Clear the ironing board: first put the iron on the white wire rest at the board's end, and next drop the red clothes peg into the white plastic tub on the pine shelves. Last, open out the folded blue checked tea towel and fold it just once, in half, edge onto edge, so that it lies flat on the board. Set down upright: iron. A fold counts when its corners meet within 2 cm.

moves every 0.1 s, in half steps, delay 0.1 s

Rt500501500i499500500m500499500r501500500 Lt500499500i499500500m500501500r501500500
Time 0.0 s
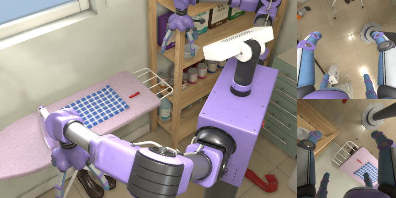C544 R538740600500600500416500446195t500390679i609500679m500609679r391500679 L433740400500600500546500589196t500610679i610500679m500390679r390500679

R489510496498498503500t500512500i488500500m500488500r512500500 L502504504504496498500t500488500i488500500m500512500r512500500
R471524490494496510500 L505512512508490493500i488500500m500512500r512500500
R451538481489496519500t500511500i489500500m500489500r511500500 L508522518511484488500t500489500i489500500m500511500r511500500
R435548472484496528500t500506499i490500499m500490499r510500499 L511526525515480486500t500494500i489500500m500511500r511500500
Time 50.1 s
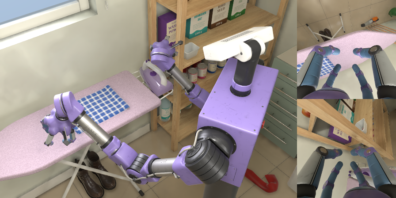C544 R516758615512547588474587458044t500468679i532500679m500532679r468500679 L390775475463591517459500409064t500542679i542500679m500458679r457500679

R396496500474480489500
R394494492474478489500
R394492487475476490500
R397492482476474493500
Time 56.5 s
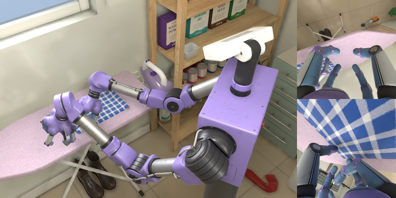C544 R408810516462581455577500436043t500450679i473500618m500513679r441500679 L390775475463591517459500409064t500542679i542500679m500458679r457500679

hold
Rt500513500
Rt500509504
Rt500513502
Rt500513501
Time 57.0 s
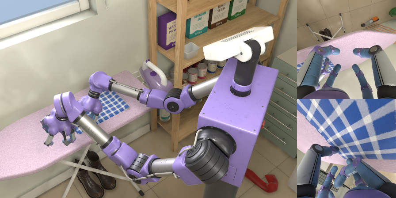C544 R407810516462581455577501436036t500457680i474500613m500513679r441500679 L390775475463591517459500409064t500542679i542500679m500458679r457500679

Rt500517498
Rt500518497
Rt500519495
Rt500520493
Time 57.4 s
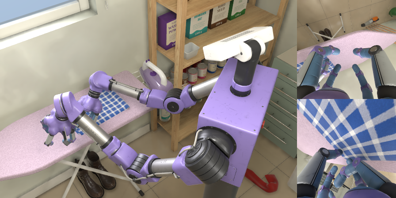C544 R407809516462581455577501436021t500472681i474500613m500513679r441500679 L390775475463591517459500409064t500542679i542500679m500458679r457500679

Rt500520492
Rt500520491
Rt500519490
Rt500515491
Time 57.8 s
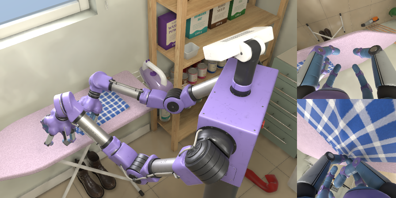C544 R408810516462581455577500436000t500495673i474500613m499512678r441500679 L390775475463591517459500409064t500542679i542500679m500458679r457500679

hold
hold
hold
hold
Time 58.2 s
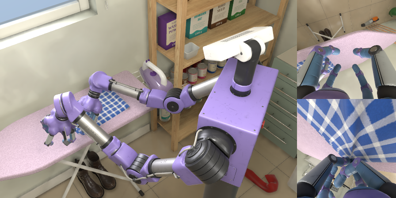C544 R408810516463581455577500436000t500504669i474500613m499516680r441500679 L390775475463591517459500409064t500542679i542500679m500458679r457500679

Rt500503498m501484491
hold
hold
Rm501484491
Rm501484491
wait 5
Rt500487504m501499500
Rt500489501
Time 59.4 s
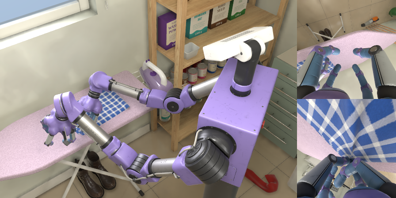C544 R408810516463581455577500436000t500502670i474500613m499514679r441500679 L390775475463591517459500409064t500542679i542500679m500458679r457500679

Rt500489501
Rt500488501
Rt500486502
Rt500485503
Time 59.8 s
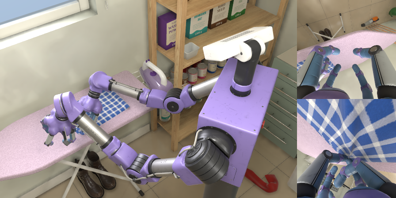C544 R408810516463581455577500436006t500487672i474500613m499513679r441500679 L390775475463591517459500409064t500542679i542500679m500458679r457500679

Rt500482504
Rt500481505
Rt500480504
Rt500484503
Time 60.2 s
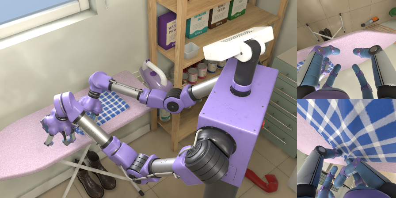C544 R408810516463581455577500436027t500466677i474500613m499513679r441500679 L390775475463591517459500409064t500542679i542500679m500458679r457500679

hold
hold
hold
hold
R496504507
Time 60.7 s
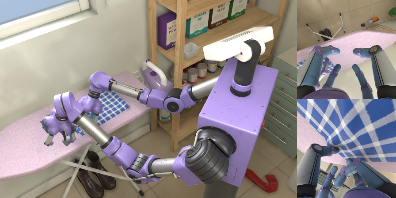C544 R408810516462581455577500436038t500455678i474500613m499513679r441500679 L390775475463591517459500409064t500542679i542500679m500458679r457500679

R493504512
hold
R498502503
hold
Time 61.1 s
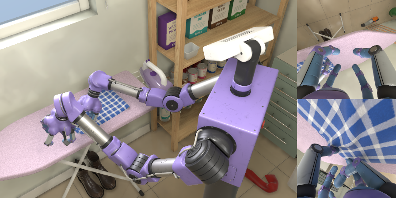C544 R407810517462581455577500437038t500455678i474500613m499513679r441500679 L390775475463591517459500409064t500542679i542500679m500458679r457500679

hold
Rt500485501
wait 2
Rt500493500
hold
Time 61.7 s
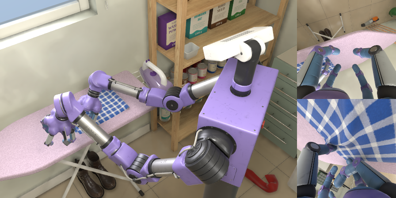C544 R407810517462581455577501437048t500444679i474500613m500513679r441500679 L390775475463591517459500409064t500542679i542500679m500458679r457500679

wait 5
Rt500511504
Rt500509504
Rt500512503
Rt500514501
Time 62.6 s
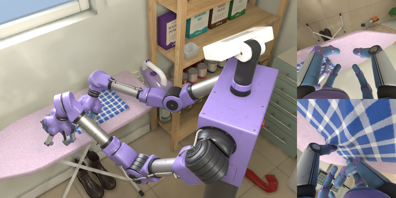C544 R407809518462581455577501436045t500448682i474500613m500513679r441500679 L390775475463591517459500409064t500542679i542500679m500458679r457500679

Rt500516500
Rt500517499 L500500500
R502508497t500519497
Rt500520495
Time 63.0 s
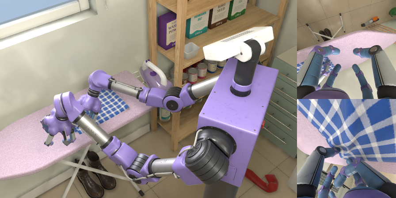C544 R406809518461581455577502436031t500461683i474500613m500513679r441500679 L390775475463591517459500409064t500542679i542500679m500458679r457500679

Rt500521494
Rt500521493
Rt500520492
Rt500520490
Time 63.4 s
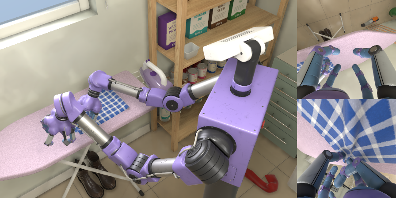C544 R407810517462581455577501436007t500485677i474500613m500513679r441500679 L390775475463591517459500409064t500542679i542500679m500458679r457500679

Rt500519489
hold
hold
Rt500509493
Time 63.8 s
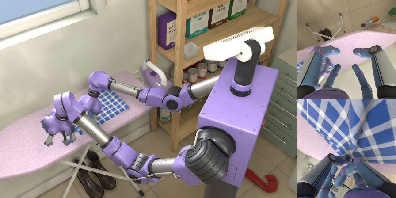C544 R407810517462581455577500436000t500502670i474500613m499518681r441500679 L390775475463591517459500409064t500542679i542500679m500458679r457500679

hold
hold
hold
hold
Rt500504498m501484491
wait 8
Lt500513500i493500501m500507501r488500501
Li490500499r483500503
Li484500494m500507501r483500503
Lt500503500i484500493m500507501r483500502
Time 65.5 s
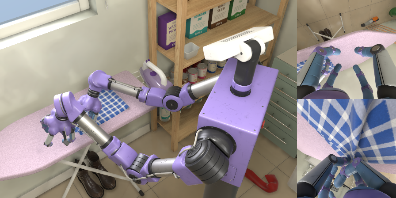C544 R407810517463581455577500436000t500504670i474500613m499518681r441500679 L390775475463591517459500409070t500552679i538500679m500462680r449500680

Li484500493m500507501r482500501
Li485500492m500507500r482500500
Li486500491m500507500r482500499
Li486500491m500507500r482500499
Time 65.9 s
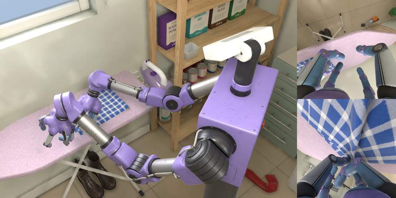C544 R407810517463581455577500436000t500504670i474500613m499518681r441500679 L390775475463591517459500409065t500555679i519500671m500470681r428500683

Li487500490m500507500r482500498
Li487500490m500507500r482500497
Li488500489m500507500r482500496
Li489500488m500509498r482500495
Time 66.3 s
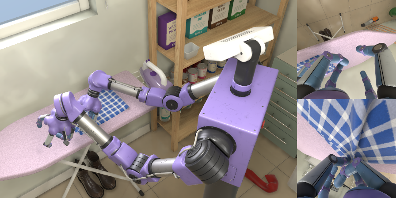C544 R407810517463581455577500436000t500504670i474500613m499518681r441500679 L390775475463591517459500409058t500555679i503500659m500477681r407500681

R501500498 Li489500488m500509498r483500494
R503490499 Li490500488r483500493
R503476502 Li491500487r483500492
R506462506 Li491500487r483500492
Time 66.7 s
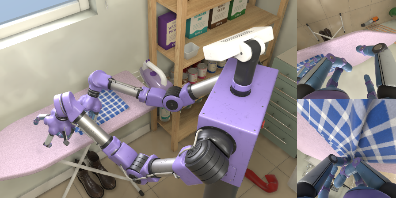C544 R407809517463581455577500436000t500504670i474500613m499519681r441500679 L390775475463591517459500409048t500555679i490500646m500487680r387500675

R509452508 Li492500487r484500491
R515440511498502499500 Li493500487r487500493
R521428516498506499500 L501500503498500499500i494500486r490500494
R529426526497510498500 L502508520497496494500i494500486r493500496
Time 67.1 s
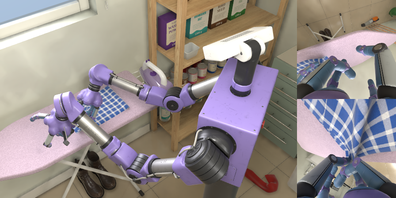C544 R409799519462581455577500436000t500504670i474500613m499519681r441500679 L390775475463591517459501409047t500555679i480500630m500488679r367500665

R535432532497516498500 L506516541495490488500i496500488
R541440540495520497500 L511524564494486483500i498500492
R545442542495524497500 L516526581491482479500
R548446544495526497500 L517528586490482478500
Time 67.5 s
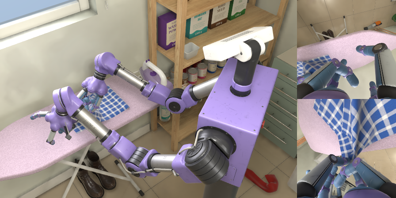C544 R417784526457580458568498427000t500504670i474500613m499519681r441500679 L391779483470595512465501406047t500555679i475500615m500488679r361500661

R548446544493528496500 L517526579490484481500
R548448544493528496500 L516524572494486483500
R548448544495528497500 L517524567495486485500
R548448544493528496500 L523530569495488488500
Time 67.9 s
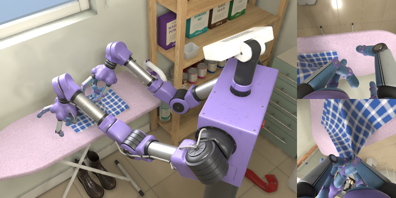C544 R427772536450579465551494414000t500504670i474500613m499519681r441500679 L395785500485599502477499403047t500555679i475500614m500488679r361500661

R550446545493528496500 L529536570497492489500
R548446544495526497500 L533544570
R546450540495526497500 L535546567501498498500
R538458534495522497500 L531538555
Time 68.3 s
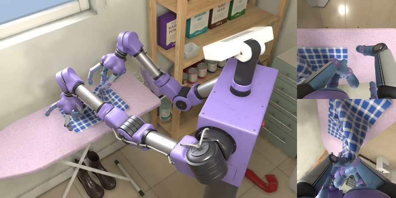C544 R437760545445579473532490406000t500504670i474500613m499519681r441500679 L402793515493600498484497401047t500555679i475500614m500488679r361500661

R529468526497516498500 L519526539
R515482513498508499500 L510514519
hold
R499500502
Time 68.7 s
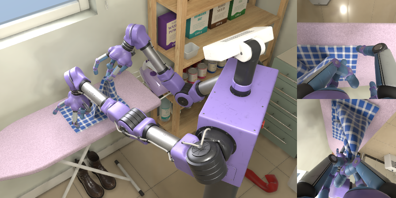C544 R444753551442579479519488403000t500504670i474500613m499519681r441500679 L407799523493600498484497401047t500555679i475500614m500488679r361500661

hold
hold
hold
hold
hold
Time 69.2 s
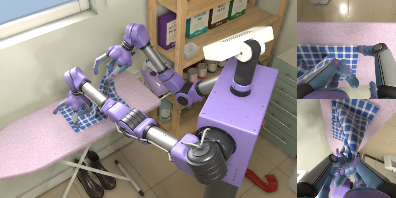C544 R444753551442579478520488403000t500504670i474500613m499519681r441500679 L407799523493600498484497401047t500555679i475500614m500488679r361500661

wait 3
L502508504499508502500
L503518506499514502500
L504530509500520500500
L504534509500520500500
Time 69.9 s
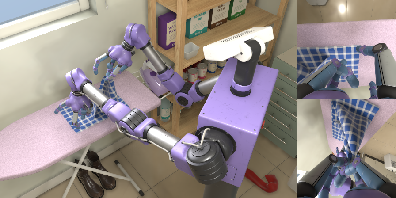C544 R444753551442579478520488403000t500504670i474500613m499519681r441500679 L407802524492600498477497403047t500555679i475500614m500488679r361500661

L503532506500514500500
L501526505502508501500
L499522502502504501500
L500520500
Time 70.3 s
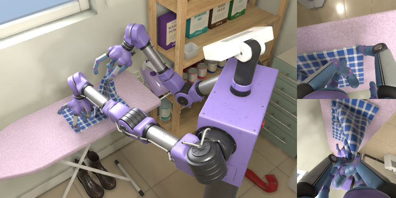C544 R444753551442579478520488403000t500504670i474500613m499519681r441500679 L408808525492600499468497405047t500555679i475500614m500488679r361500661

L499510502
hold
hold
L501502498503500499500
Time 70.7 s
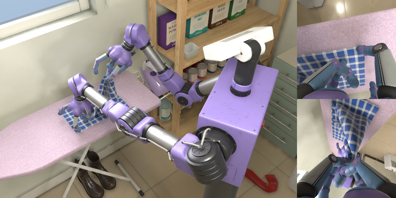C544 R444753551442579478520488403000t500504670i474500613m499519681r441500679 L408810526492600500467497406046t500555679i475500614m500489679r361500661

L499504497505500499500
hold
hold
hold
